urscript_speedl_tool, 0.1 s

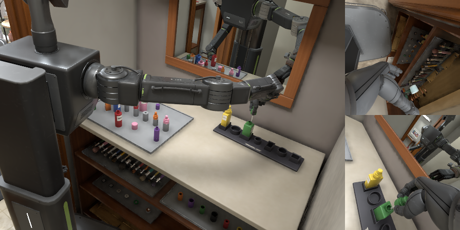R 398 644 1034, -1 100 2, 12 -1 99, 17, tips 13 23 104, 20 51 105, 5 54 105, -9 36 47, -18 36 43. L -426 907 941, 90 -22 37, -25 -97 3, 81, tips 13 10 103, 18 -89 104, 3 -90 105, -11 -90 102, -24 -88 86. Base. Camera 1621, 4 56 83, 100 -8 0

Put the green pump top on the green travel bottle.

speedl(in_tool([-0.001, -0.010, 0.092, -0.02, 0.02, 0.00]), a=5) # right
rq_move(248) # right
set_thumb([0.000, 0.000, 0.000]) # right
set_index([0.000, 0.000, 0.000]) # right
set_middle([0.000, 0.000, 0.000]) # right
set_ring([0.000, 0.000, 0.000]) # right
set_little([0.000, 0.000, 0.000]) # right
speedl(in_tool([0.000, 0.000, 0.000, 0.00, 0.00, 0.00]), a=5) # left
rq_move(0) # left
set_thumb([0.000, 0.000, 0.000]) # left
set_index([0.000, 0.000, 0.000]) # left
set_middle([0.000, 0.000, 0.000]) # left
set_ring([0.000, 0.000, 0.000]) # left
set_little([0.000, 0.000, 0.000]) # left
set_base([0.000, 0.000, 0.00])
